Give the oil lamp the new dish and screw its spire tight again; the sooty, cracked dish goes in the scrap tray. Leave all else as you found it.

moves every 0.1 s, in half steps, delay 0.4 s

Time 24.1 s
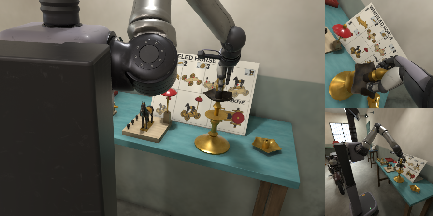C526 R551579466499600500537501593047t513510605i518569605m503570605r490570602e493488427

R502496499501636497500
R496498497500638500500
R496500496498638501500
R496502496498638501500
R496502497498636501500
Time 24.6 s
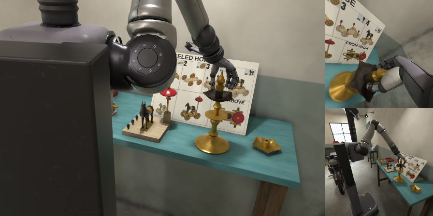C526 R553579467500600502597500523047t513510605i518569605m503570605r490570602e498482420

R498502496498636501500e539562552
R498500496498630501500
R498500496498594501500
R498498496500552500500
R496498497500518500500
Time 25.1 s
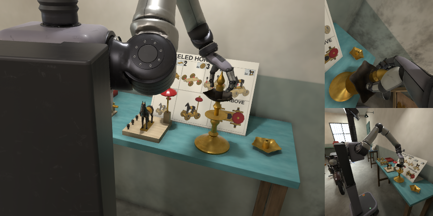C526 R555580466501600502574500433047t513510605i518569605m503570605r490570602e503491430

hold
hold
hold
hold
hold
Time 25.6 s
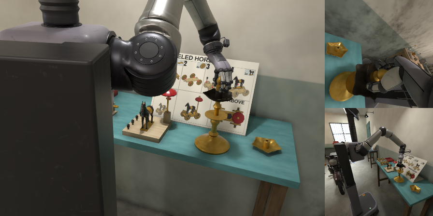C526 R555580465501600501540500408047t513510605i518569605m503570605r490570602e507497433

R498498496
hold
hold
R499498498
hold
hold
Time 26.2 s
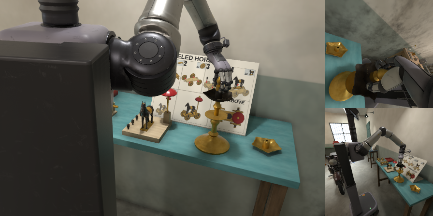C526 R555580464501600501541500409047t513510605i518569605m503570605r490570602e507497433

Rt500505500i500495500m500495500r500495500
hold
Rt500505500i500495500m500495500r500495500
Rt500505500i500495500m500495500r500495500
Rt500505500i500495500m500495500r500495500
Rt500505500i500494500m500495500r500495500
Rt500505500i500494500m500495500r500495500
